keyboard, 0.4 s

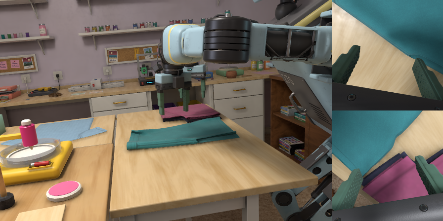R 90 208 1116, -1 100 0, -95 -1 32, 80. L 9 211 897, -6 100 1, 90 5 44, 80. Base. Camera 1099, -2 23 97, 100 9 0

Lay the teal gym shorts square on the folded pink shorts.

R> a17 r2 s8 q10 L> d25 r2 k1 e10 l1
